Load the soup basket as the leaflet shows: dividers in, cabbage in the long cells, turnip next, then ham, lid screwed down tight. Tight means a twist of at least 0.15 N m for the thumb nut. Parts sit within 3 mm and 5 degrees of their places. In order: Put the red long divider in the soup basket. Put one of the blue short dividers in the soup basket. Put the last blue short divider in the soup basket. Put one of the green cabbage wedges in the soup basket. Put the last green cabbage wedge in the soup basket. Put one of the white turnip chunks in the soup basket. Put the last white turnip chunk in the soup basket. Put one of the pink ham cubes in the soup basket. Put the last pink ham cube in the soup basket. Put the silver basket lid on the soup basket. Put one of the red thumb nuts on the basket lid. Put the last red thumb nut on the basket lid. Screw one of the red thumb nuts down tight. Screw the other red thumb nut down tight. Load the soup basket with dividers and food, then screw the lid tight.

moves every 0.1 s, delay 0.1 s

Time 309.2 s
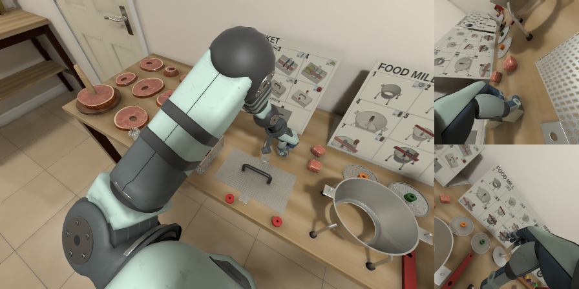C553 R623574276499600500561501579080t513490603i518589604m503589605r489590602e586515190 L557633346500599513400500500000t534456596i517468557m504468558r490459598e505534307 E538552

hold
L498486499t494500501
L498471499
L497458498
L493455498
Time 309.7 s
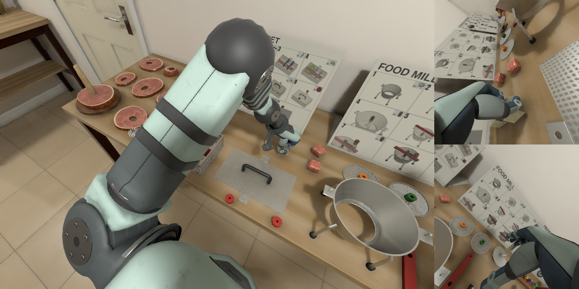C553 R623574276499600500561501579080t513490603i518589604m503589605r489590602e586515190 L556628346500599513400500500000t534458597i517468557m504468558r491459598e503530304 E538552

L480461501500503500500
L464472505499507500500
L452485509499509500500
L446495510500510500500
L444500509500511500500
